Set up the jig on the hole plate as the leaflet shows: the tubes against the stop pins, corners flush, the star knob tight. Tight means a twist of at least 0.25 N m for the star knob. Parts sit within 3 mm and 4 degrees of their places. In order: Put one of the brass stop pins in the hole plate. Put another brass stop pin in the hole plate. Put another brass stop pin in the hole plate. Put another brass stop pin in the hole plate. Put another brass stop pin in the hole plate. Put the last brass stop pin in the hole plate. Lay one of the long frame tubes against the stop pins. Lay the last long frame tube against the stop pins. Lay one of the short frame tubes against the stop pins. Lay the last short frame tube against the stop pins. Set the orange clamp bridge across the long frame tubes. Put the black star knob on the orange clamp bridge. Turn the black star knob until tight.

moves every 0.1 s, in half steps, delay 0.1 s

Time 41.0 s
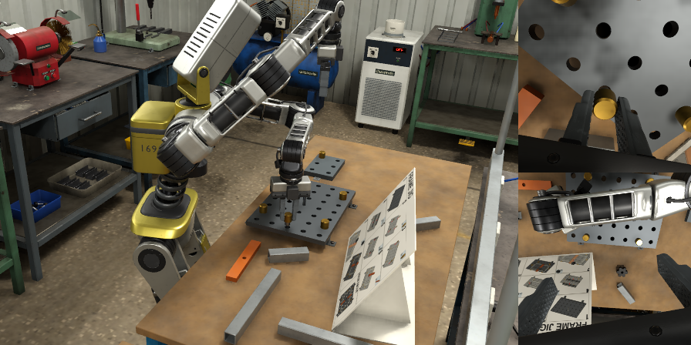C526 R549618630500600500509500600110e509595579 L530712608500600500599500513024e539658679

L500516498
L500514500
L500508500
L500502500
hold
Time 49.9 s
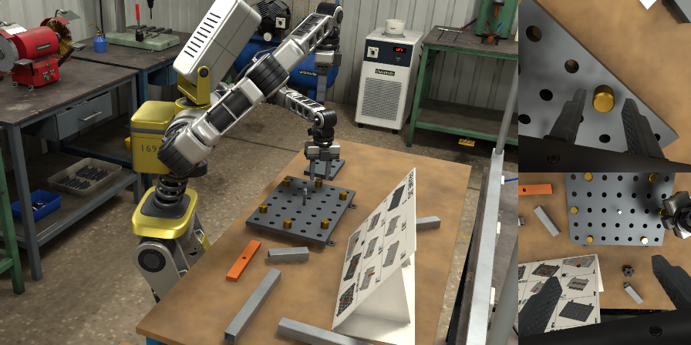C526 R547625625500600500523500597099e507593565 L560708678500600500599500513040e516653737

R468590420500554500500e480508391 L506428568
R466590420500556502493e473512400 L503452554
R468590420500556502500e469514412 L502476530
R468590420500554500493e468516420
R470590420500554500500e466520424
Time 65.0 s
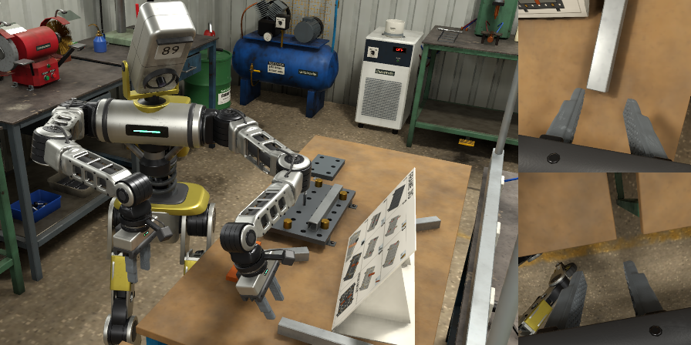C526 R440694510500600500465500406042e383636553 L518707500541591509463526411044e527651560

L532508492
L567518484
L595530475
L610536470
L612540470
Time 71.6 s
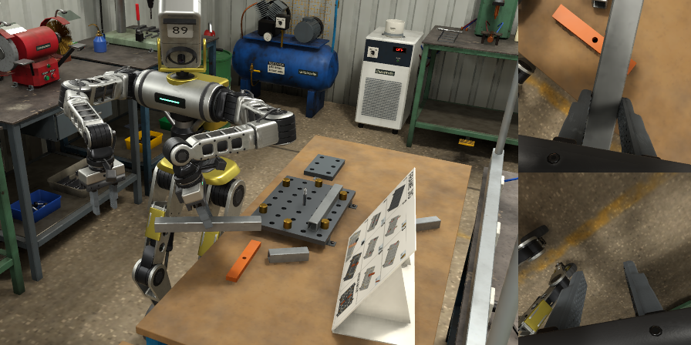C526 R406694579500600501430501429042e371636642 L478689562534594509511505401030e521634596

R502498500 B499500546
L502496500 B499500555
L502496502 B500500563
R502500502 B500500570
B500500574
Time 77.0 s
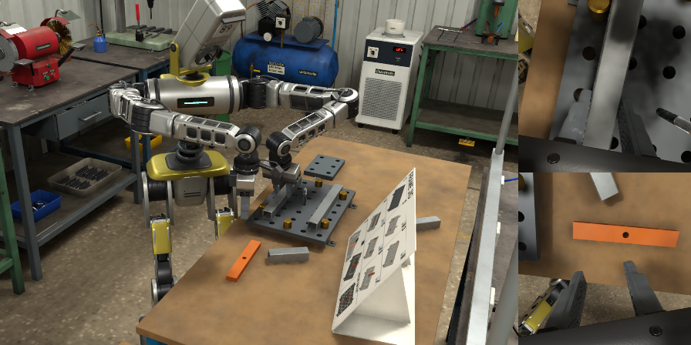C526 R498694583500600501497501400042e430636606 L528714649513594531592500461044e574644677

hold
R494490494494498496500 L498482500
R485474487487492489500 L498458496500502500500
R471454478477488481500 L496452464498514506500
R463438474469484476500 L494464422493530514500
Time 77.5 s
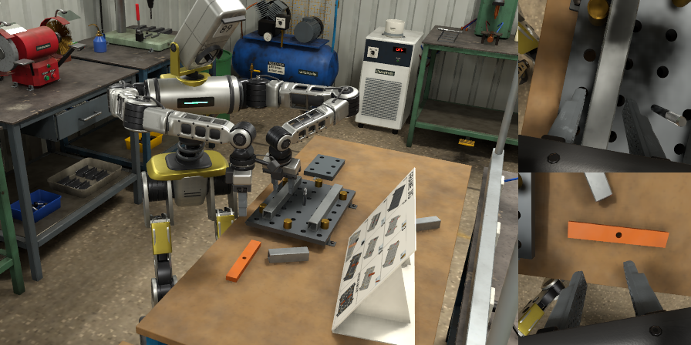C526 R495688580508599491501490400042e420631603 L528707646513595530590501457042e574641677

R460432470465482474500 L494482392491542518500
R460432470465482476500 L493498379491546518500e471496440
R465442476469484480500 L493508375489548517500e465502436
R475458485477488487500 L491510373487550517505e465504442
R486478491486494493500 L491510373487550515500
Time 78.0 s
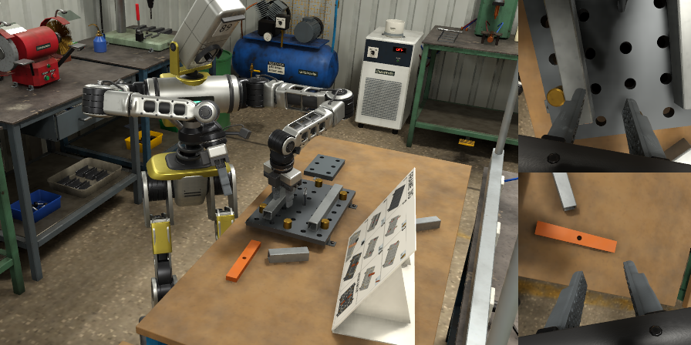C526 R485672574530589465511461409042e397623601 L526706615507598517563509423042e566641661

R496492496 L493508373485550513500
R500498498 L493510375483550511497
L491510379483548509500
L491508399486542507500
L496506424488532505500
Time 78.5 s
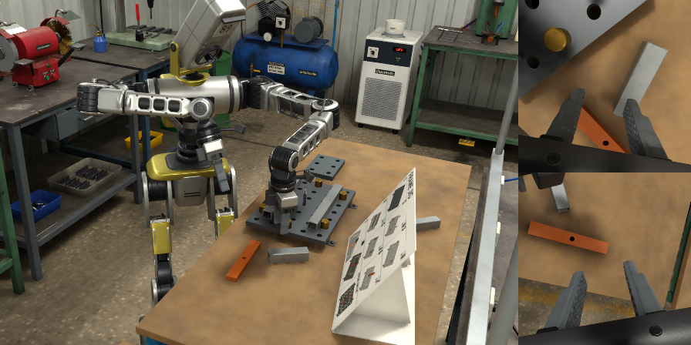C526 R485671573531588464511459410042e396622602 L523707583501600503524503403044e553645646

L501506454492518502500
L501504482
hold
L500500500
L500500500500500500500
L500516500
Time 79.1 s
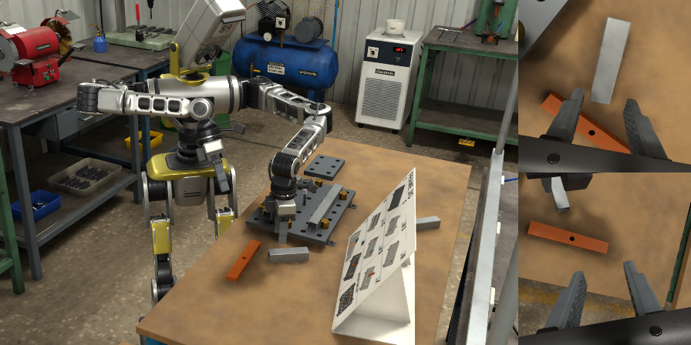C526 R485671573531588464511459410042e396622602 L523708577500600500516500401044e549646644

L500538500
L500560502
L500568502500498500500
L500562500
L500550500
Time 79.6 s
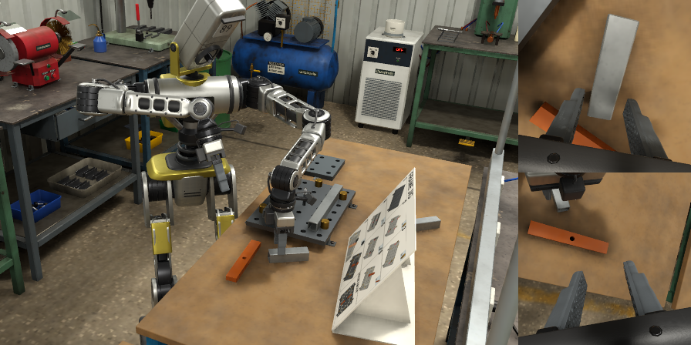C526 R485671573531588464511459410042e396622602 L523721577500600500516500401044e548653643

L500530500
hold
hold
hold
hold
L500500500500500500471
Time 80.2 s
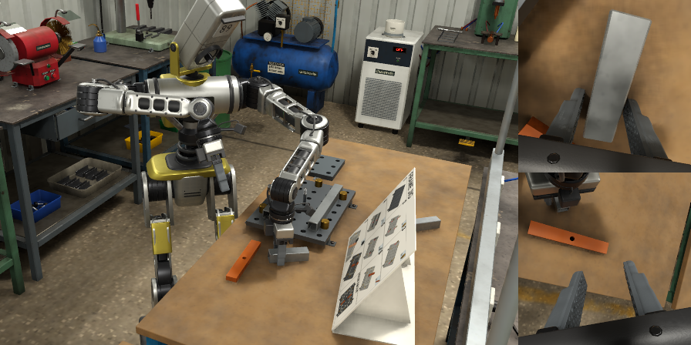C526 R485671573531588464511459410042e396622602 L523726577500600500516500401044e548655643

hold
hold
hold
L500492500
L500464502
L501436514500506500500
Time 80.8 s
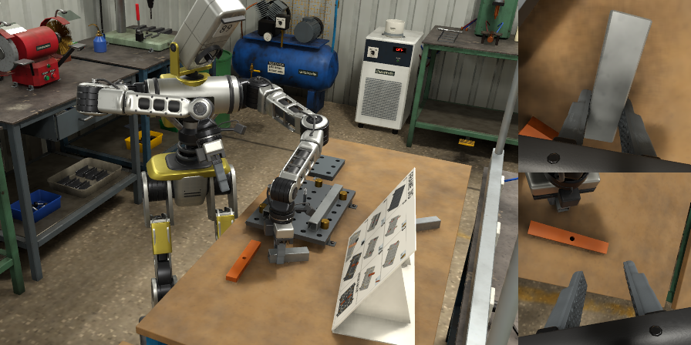C526 R485671573531588464511459410042e396622602 L523725577500600500516500401030e548653643

L505426550500520500500
Re500500500 L509434585500534500500e567456560
L512448605500542500500e570462572
L512462617502548500500
L509468621502550500500
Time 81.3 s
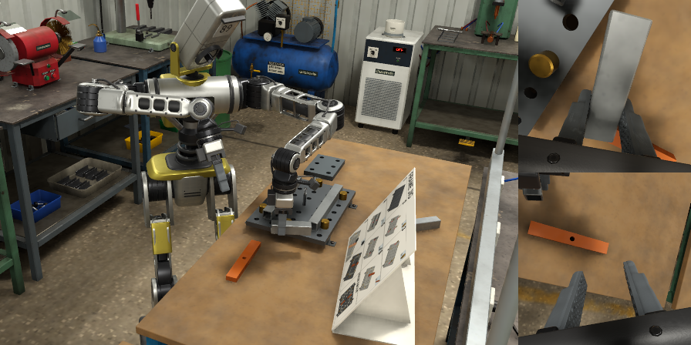C526 R485671573531588464511459410042e396622601 L525709596500600499490499401030e565644659

L506478608502544500500
L504504576502530500500
L502524542502518500500
L501520518
L500504504500502498500
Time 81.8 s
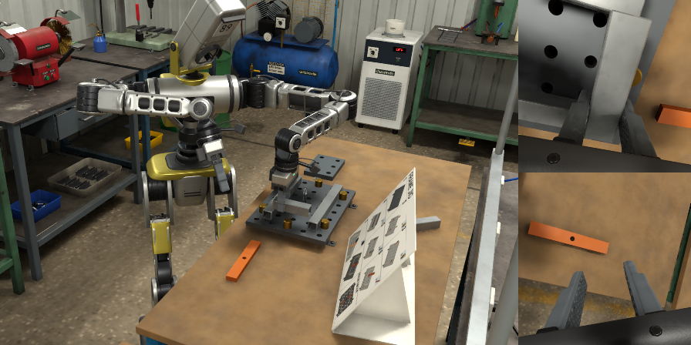C526 R485671573531588464511459410042e396622601 L526709617499600500461500408030e572644672

L500498500
hold
hold
L502500500
L504504500
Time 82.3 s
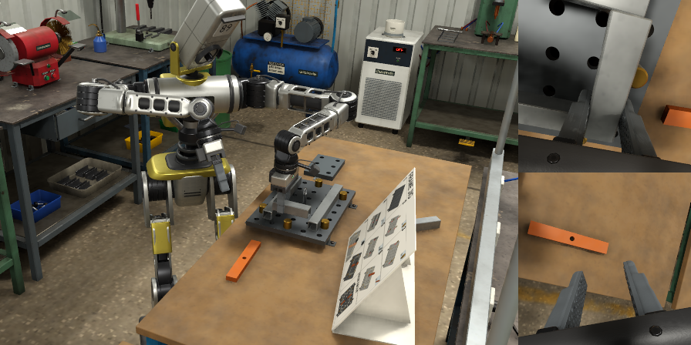C526 R485671573531588464511459410042e396622601 L526709617500600500461500408030e572644672

L502508500
L500510500
L500512500
L500514500
hold
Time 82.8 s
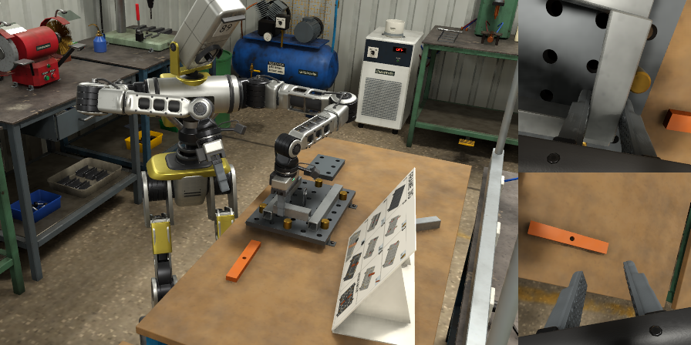C526 R485671573531588464511459410042e396622601 L527713617500600500461500408030e572646672

hold
hold
L500512498
L500524498
L498522498
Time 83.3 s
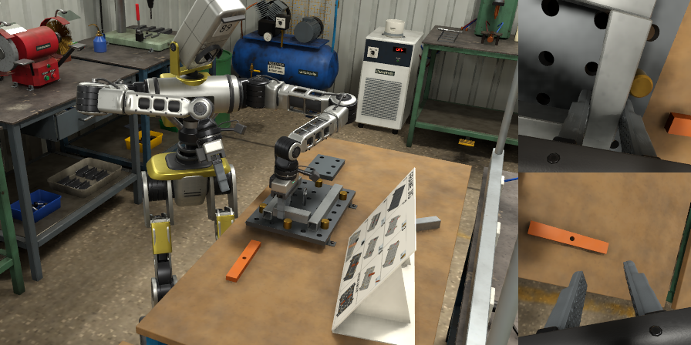C526 R485671573531588464511459410042e396622601 L527716617500600500461500408030e572647671

L496510496
L498506496
L500506498500502500515
L500504500500502500512
L500502500500500500500
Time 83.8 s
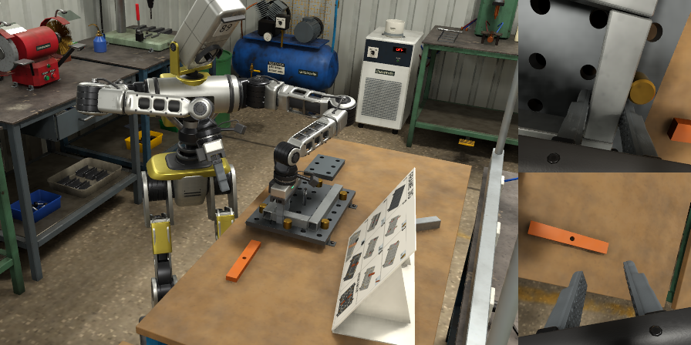C526 R485671573531588464511459410042e396622601 L526718616500600500460500408042e571648670

hold
L500496500
L504470500
L514444503500498500500
L552446507498490498500e516474539
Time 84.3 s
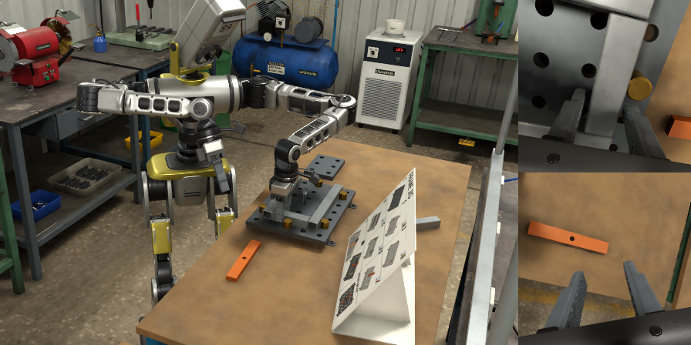C526 R485671573531588464511459410042e396622601 L528712616500600500461500408042e572646672

L592464511498480494500e523478559
L618484512496476494500
L625496513496476492500
L627500513496474492500
L627500513494474492500
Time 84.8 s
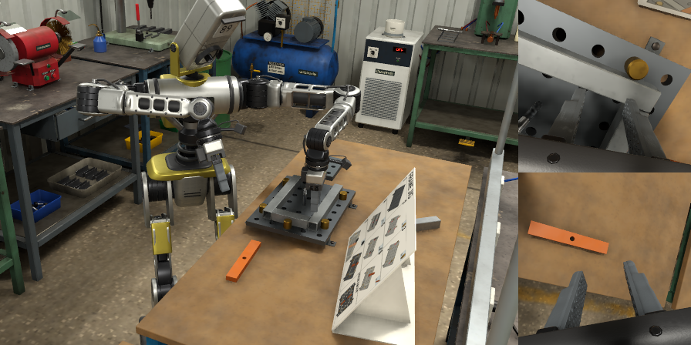C526 R485671573531588464511459410042e396623602 L558707620506600497481499402042e577644689

L629500513494474494500
L629498513494474494504
L627498513494474492500
L625500513494474492500e499494516
L627500513492474494500
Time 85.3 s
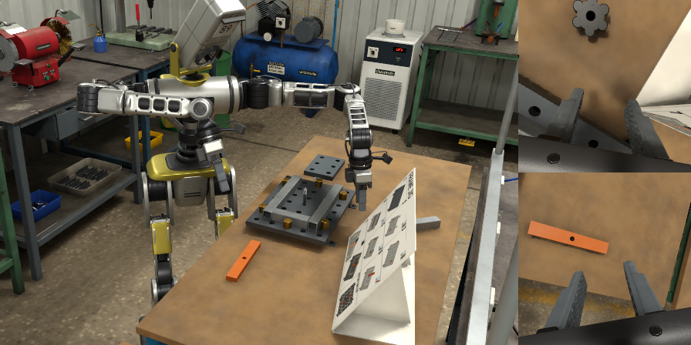C526 R485671573531588464511459410042e396622602 L593707623513599494506494400046e579645698

L627500513492476494500
L625502513492476494500
L618500510492476494503
L596498509492480494500
L568500506494486494500
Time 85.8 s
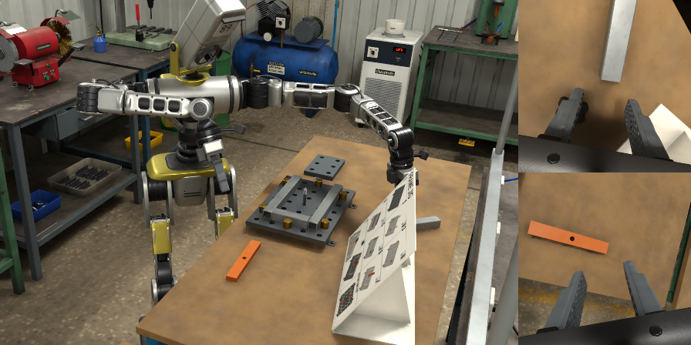C526 R485671573531588464511459410042e396622602 L625707627519598491527486405049e578646694

L536500502496492496495
hold
hold
L500500498
hold
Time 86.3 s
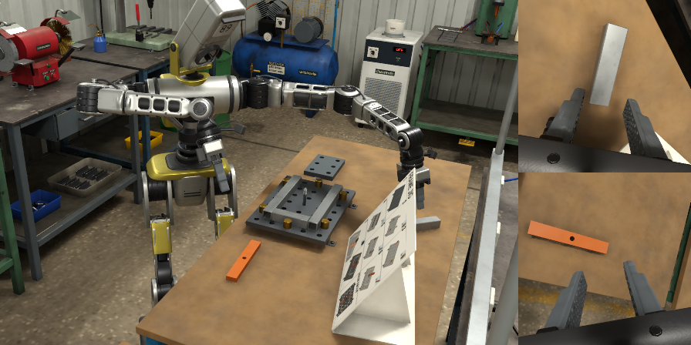C526 R485671573531588464511459410042e396622602 L629707627521597490530484406044e578646693

hold
hold
L500522498
L500546496500502500500
L504562496
L506566494
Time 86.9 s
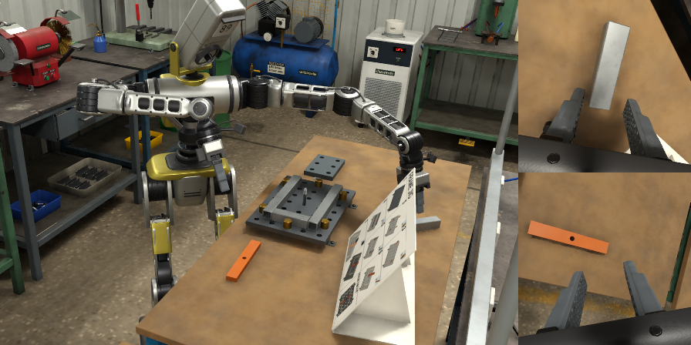C526 R485671573531588464511459410042e396622602 L629713627521597490529484406044e578649690

L506556494
L506542494
L504522496500500500500
hold
L500500502
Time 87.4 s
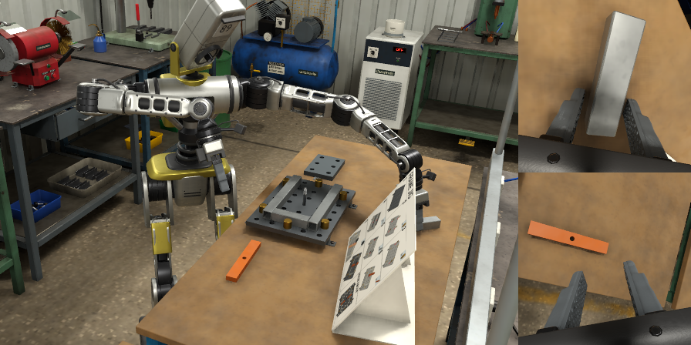C526 R485671573531588464511459410042e396622602 L631725625521597490529484406044e577653686

L500500502
hold
hold
L500500500500500500471
hold
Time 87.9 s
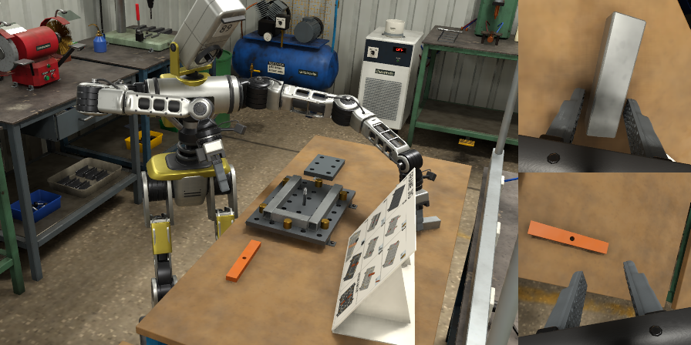C526 R485671573531588464511459410042e396622602 L631725626521597490529484406032e577653686

hold
hold
L500484500
L500456500
L488434505498486504500
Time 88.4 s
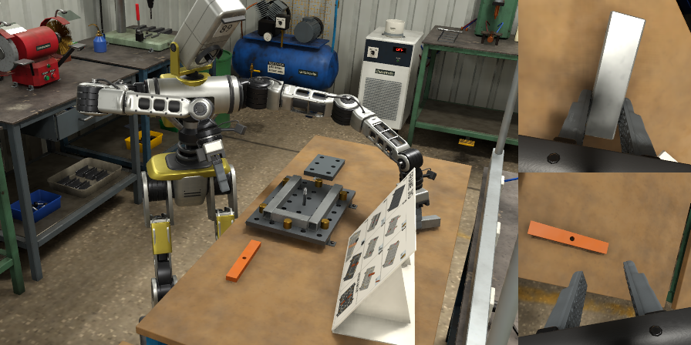C526 R485671573531588464511459410042e396622602 L631721626521597491529484406030e577651687

L465432518496466508500
L452448527493450512500
L446470533493440514500
L444482533495438516500
L442484533497438514500
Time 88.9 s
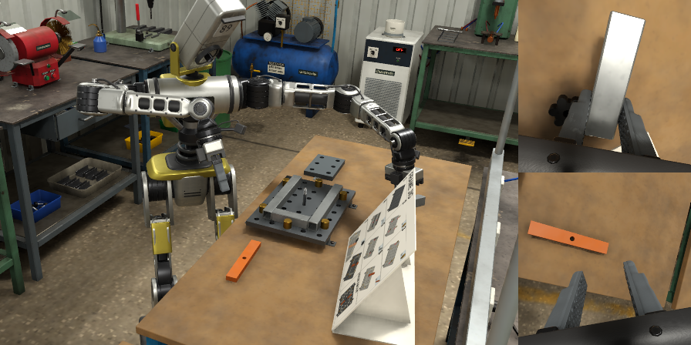C526 R485671573531588464511459410042e396622602 L619709633514599494569486429030e579647700

L442484533497438514500
L442484533497436514500
L442484533499436512500
L442484533501436512500
L442484535501436512500
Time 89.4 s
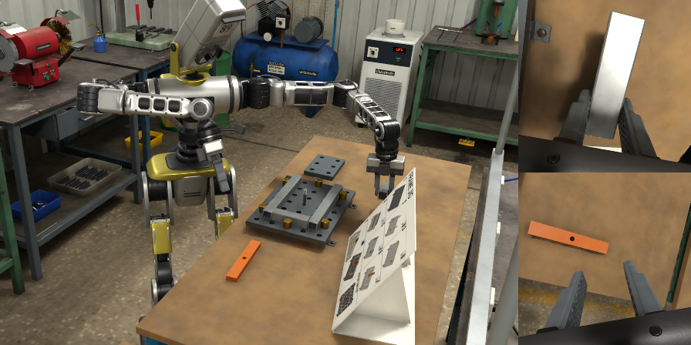C526 R485671573531588464511459410042e396622602 L603705642505600497598495481030e578646712

L442486537503436512500
L440488535505438510500
L438490535505438510500
L434492538507436510500
L432494542507436510500
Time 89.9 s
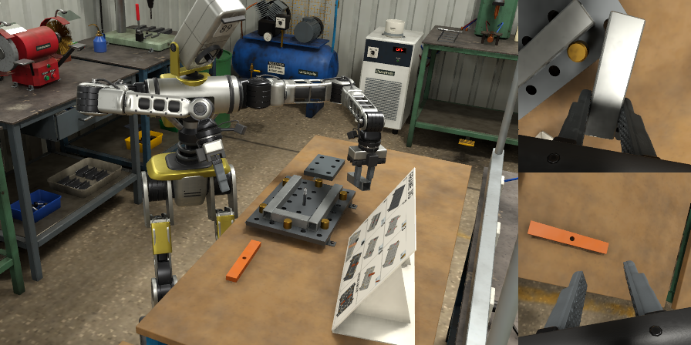C526 R485671573531588464511459410042e396622602 L587702651496600501592503540030e576646722

Re500500500 L432496542510438509500e488510539
L432498542510438509500
L430500542512438509500
L427502546514438509500
L438510539512448507500
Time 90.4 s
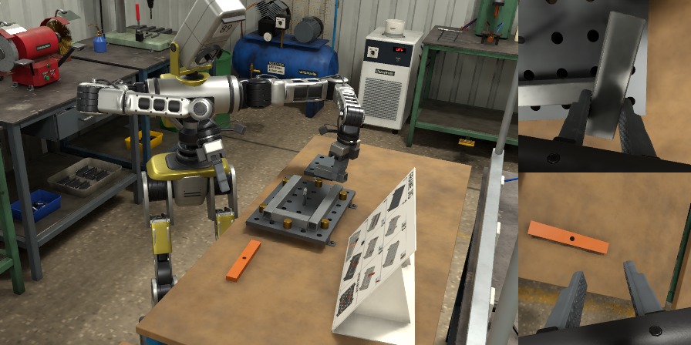C526 R485671573531588464511459410042e396622602 L568702663487599505554503584030e573648733

L459528526508466504500
L479532513504484504500
L494516504502494502500
hold
hold
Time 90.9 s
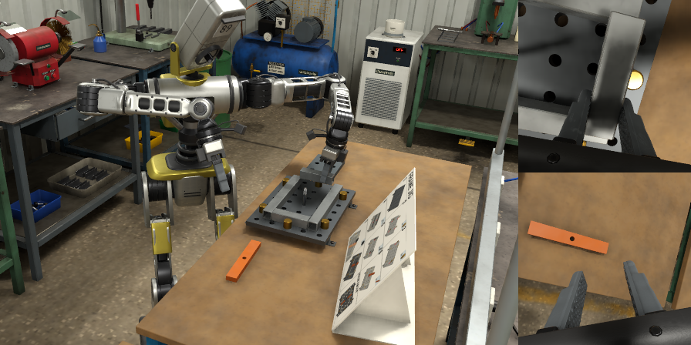C526 R485671573531588464511459410042e396622602 L562707667484599506539500592030e571648735

L500504500
L500512500
L500514498
L500512498
L500512500
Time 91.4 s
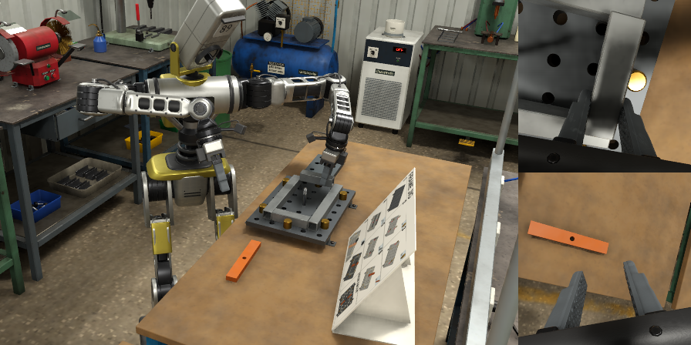C526 R485671573531588464511459410042e396622602 L563710667484599506539500592030e572648735

L500514502
hold
hold
L498498500
hold
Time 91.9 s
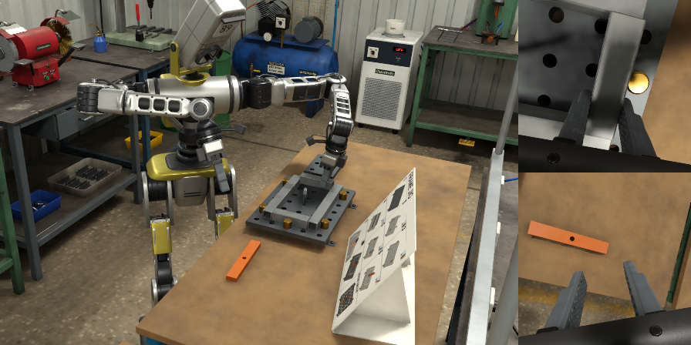C526 R485671573531588464511459410042e396622602 L562712667484599506539500592030e572648735

L500502500
L500512502
L502522502
L502520504
L502512504
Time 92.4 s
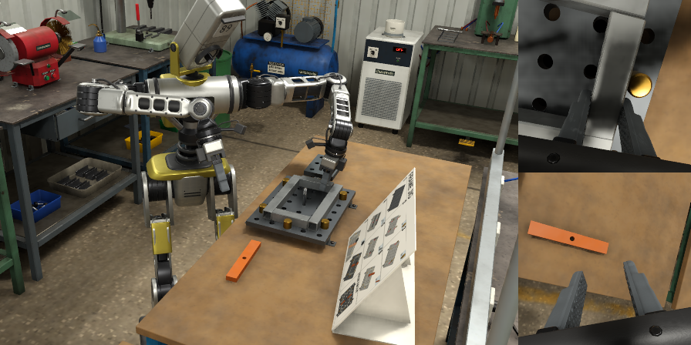C526 R485671573531588464511459410042e396622602 L563716667484599506539500592030e572648735

L500506502e498506500
L500508502500498500515e498510500
L500510502500498500512e500504500
hold
L500500500500500500500
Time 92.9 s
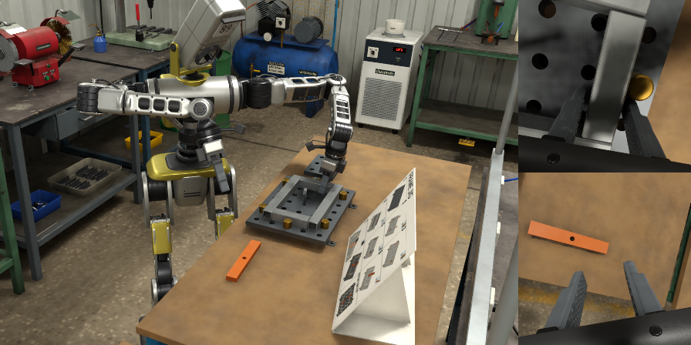C526 R485671573531588464511459410042e396623602 L563718668484598507539500592042e572649735

R494498500 L500492498
R470498492 L500468498
R445498483 L497444488500504500500
R433500480 L485442451496520500500
R439500483 L473454410494536498500
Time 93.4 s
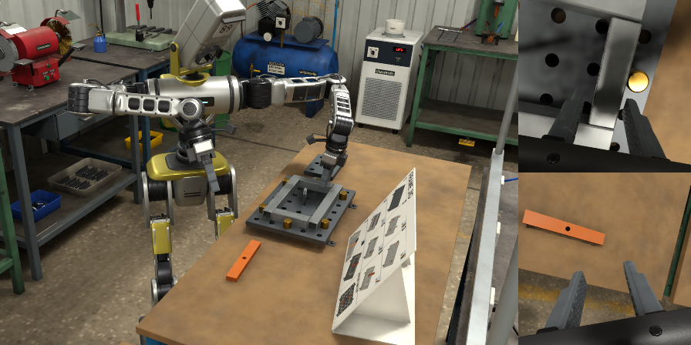C526 R475671570531588463511458410042e386624602 L561708663484599506544502590042e573648731

R465502488 L468472386492544498500
L465484378492546498504
L458490380492546498500e511480368
L452492383492548498497
L442496389492548498500
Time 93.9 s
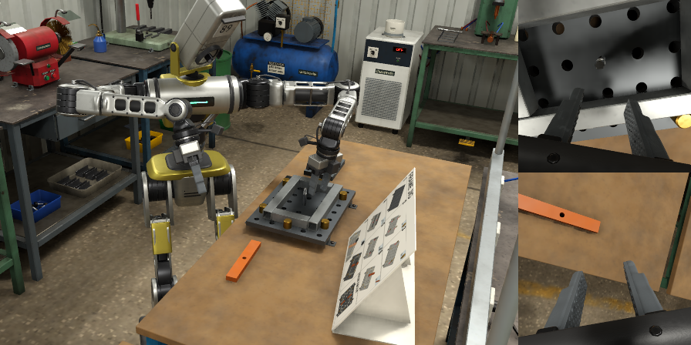C526 R470671569531588464511459410042e382624603 L551703631489599505578505562046e579644697

L432502394492548498500
L423506400492548498500
L417508403492548498500e456492387
L413510407492548496500
L413510409494546496500
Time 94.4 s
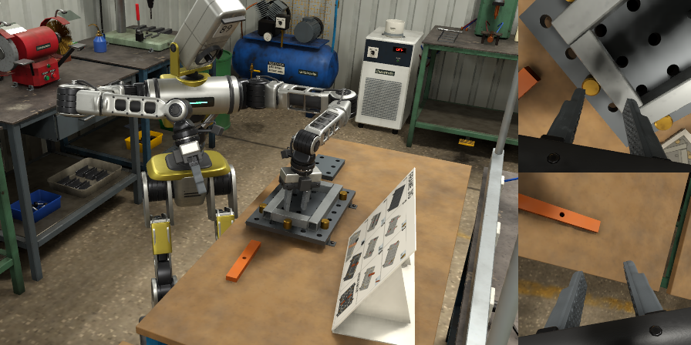C526 R470671569531588464511459410042e382625603 L530704604494600503598505521043e568642665

L411512409494546496500
L411512409494548496504
L415512409494548496500
L419512413496544496497
L434510428496536498500
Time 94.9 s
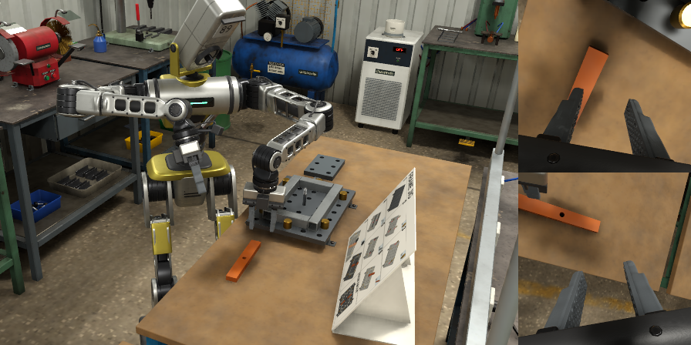C526 R470671569531588464511459410042e382624603 L506707580499600502597501478044e544645640

L453508447496526498500
L478504471498514498500
hold
L502500498498500500500
hold
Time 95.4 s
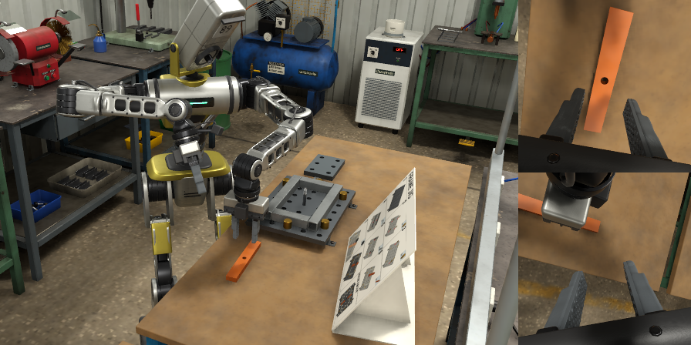C526 R470671569531588464511459410042e382624603 L499708573500600501594500465044e534646635

L502500500
hold
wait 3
L500522500
L498546502
L498564502
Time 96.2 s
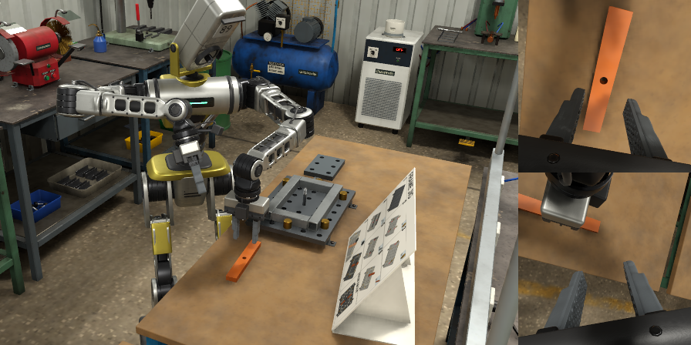C526 R470671569531588464511459410042e382624603 L499711573500600500594500466044e535648635

L500566502500502500500
L500558502
L498544500
L498524498
hold
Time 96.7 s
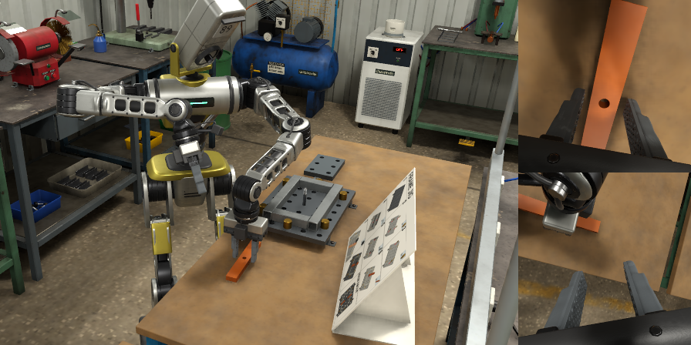C526 R470671569531588464511459410042e382624603 L499726573500600500594500465044e533655634

hold
hold
hold
L502500500500500500471
hold
L500500500
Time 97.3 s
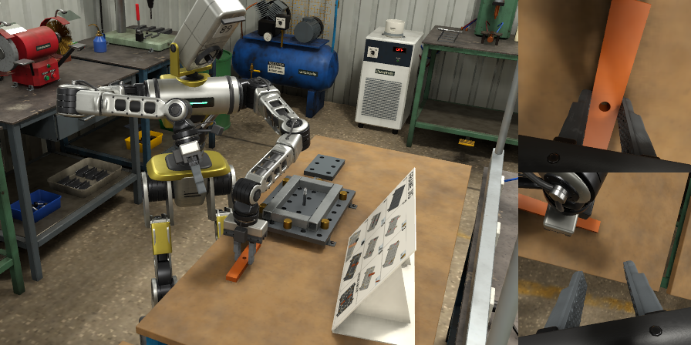C526 R470671569531588464511459410042e382624603 L499726573500600500594500465030e533655635

hold
L500494500
L502470500
L504438506500494500500
L516422531498478502500
L531426562500462502500
L544442578500450500500e583458551
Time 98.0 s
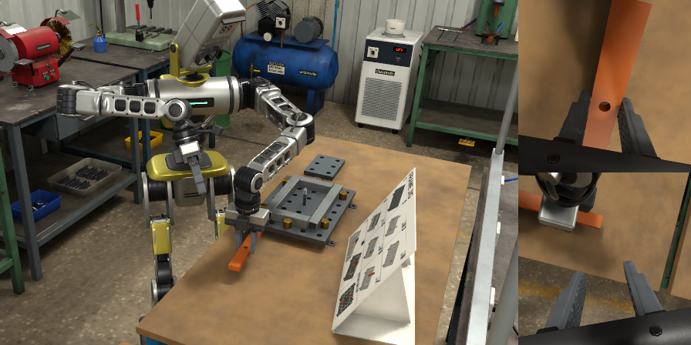C526 R470671569531588464511459410042e382624603 L501715578500600499597500475030e543648639

L545458585502444500500e579466558
L545468587502444500500e573474562
L547472589502444500500e568482568
L549468589500444500500e566482576
L553472591500442500500e562484583
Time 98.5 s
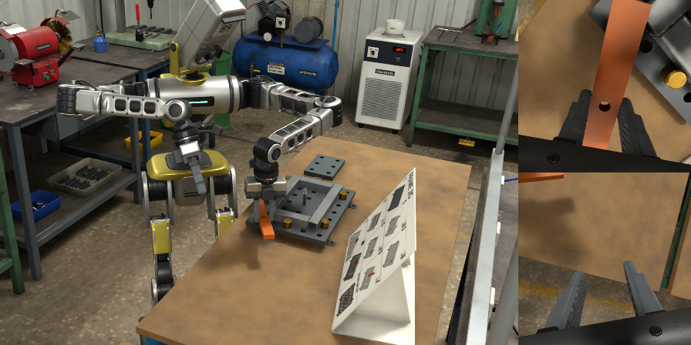C526 R470671569531588464511459410042e382624603 L514705600500600500596500527030e563641657

L559474591502442500500e557488591
L563474592502444500500e553496599
L569474590502444500500e546500607
L573478590500442500500e538502616
L573480590500442500500e529508624
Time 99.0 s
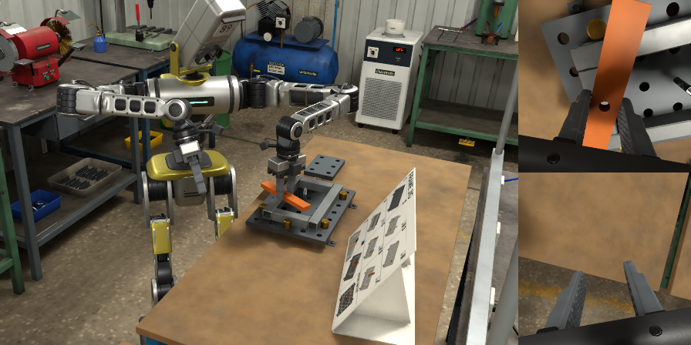C526 R470671569531588464511459410042e382624603 L531698625500600500569500572030e576640685

L569486586502448500500e518516617
L551506563502462500500e507516587
L530524538502476500500
L513518517
L504506504500496500500
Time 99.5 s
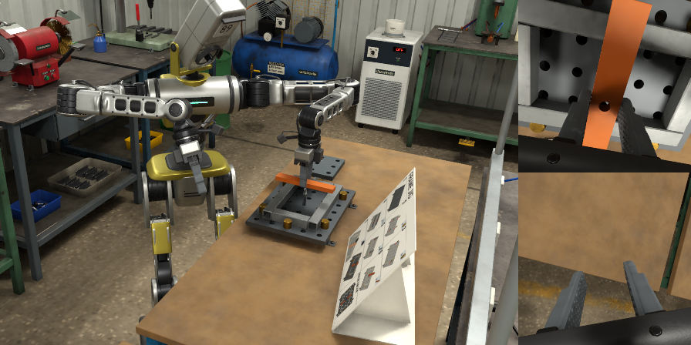C526 R470671569531588464511459410042e382624603 L545700641500600500539500592030e579643705

hold
hold
L500498502
L498502502500502500500
L498504502
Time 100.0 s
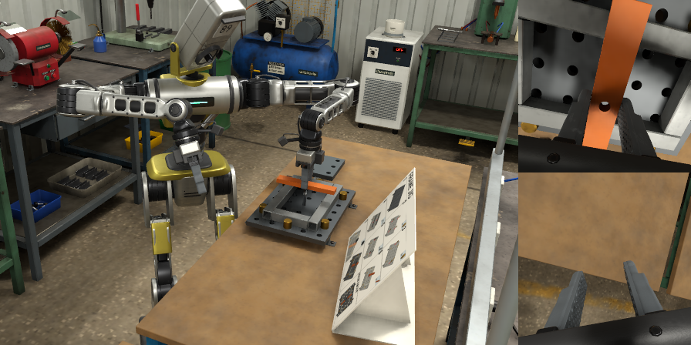C526 R470671569531588464511459410042e382624603 L545701642500600500539500592030e579644705

L500504500
L500504500
L500506500
hold
hold
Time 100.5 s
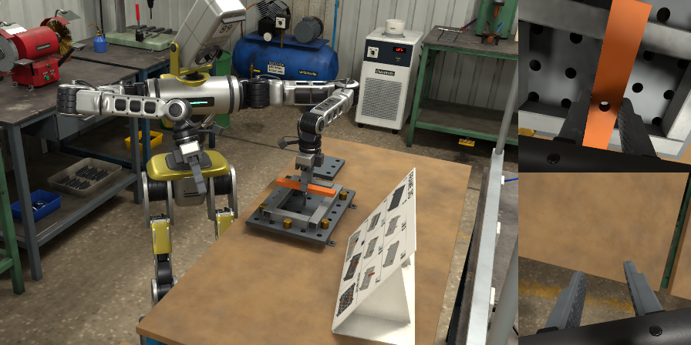C526 R470671569531588464511459410042e382624603 L545703642500600500539500592030e579644705

hold
L498514500
L498528500
L500528500
L500518500
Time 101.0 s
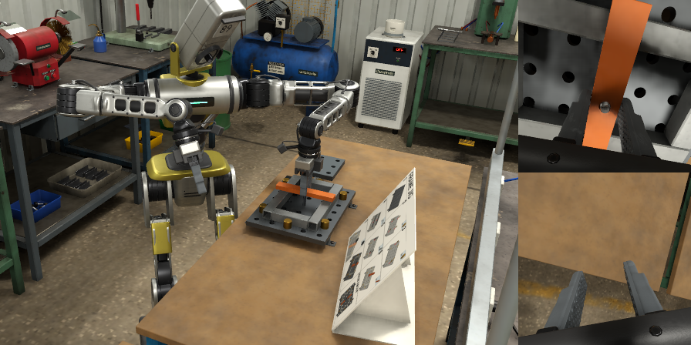C526 R470671569531588464511459410042e382624603 L545708642500600500539500592030e579645705

L500510500
L500508500500500500515
L500504500500500500514
hold
hold
